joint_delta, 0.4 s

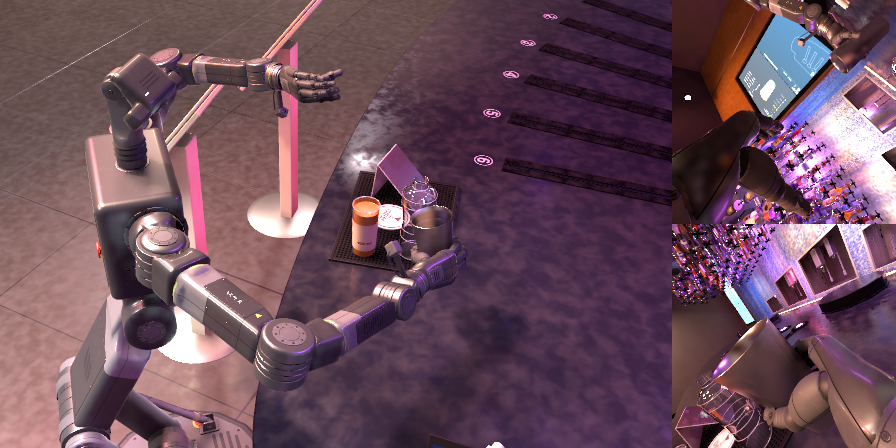R joints 83 64 -97 94 -112 -9 -93, 595 -219 1164, 33 90 -28, 94 -27 23, 65, tips 15 7 124, 20 88 125, 4 87 125, -13 87 121, -28 85 109. L joints 94 70 -78 121 16 8 -13, 477 135 1398, 90 -36 27, 38 93 -3, 96, tips 15 12 123, 21 -106 124, 4 -106 125, -13 -107 122, -28 -104 102. Torso joints 393. Camera -56 -1394 2239, 27 75 -61, 95 -31 3

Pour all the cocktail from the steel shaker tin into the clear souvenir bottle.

R585332407312451470604486t502542490i499475497m500487498r501493499l500497501 L438494584548579345564500
